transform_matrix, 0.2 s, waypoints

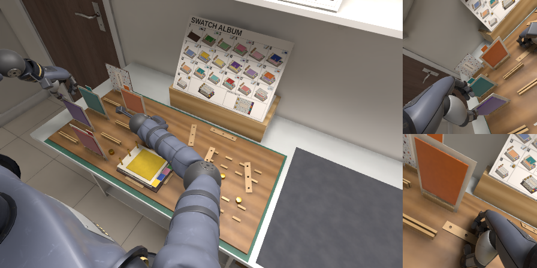R 554 223 13, 0 23 -97, 100 0 0, 25, tips 16 19 107, 16 74 108, 6 44 74, -10 40 66, -22 39 59. L 429 484 203, 3 18 -98, -100 0 -3, 27, tips 15 -26 125, 24 -67 125, 7 -68 125, -10 -40 66, -21 -39 60. Base. Camera 92 -241 748, 58 29 -76, 48 -87 3
right matrix: 0.004 1.000 0.001 0.554 0.974 -0.004 0.228 0.223 0.228 0.000 -0.974 0.013; gripper: 0.025; thumb: 0.016 0.019 0.107; index: 0.016 0.074 0.108; middle: 0.006 0.044 0.074; ring: -0.010 0.040 0.066; little: -0.022 0.039 0.059
left matrix: 0.008 -1.000 0.027 0.429 -0.984 -0.003 0.180 0.484 -0.180 -0.028 -0.983 0.203; gripper: 0.027; thumb: 0.015 -0.026 0.125; index: 0.024 -0.067 0.125; middle: 0.007 -0.068 0.125; ring: -0.010 -0.040 0.066; little: -0.021 -0.039 0.060
base: 0.000 0.000 0.000

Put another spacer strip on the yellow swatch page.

right matrix: 0.003 1.000 0.002 0.554 0.973 -0.004 0.230 0.223 0.230 0.002 -0.973 0.007; gripper: 0.019; thumb: 0.017 0.023 0.107; index: 0.017 0.069 0.108; middle: 0.006 0.043 0.073; little: -0.021 0.039 0.059
left little: -0.021 -0.039 0.059
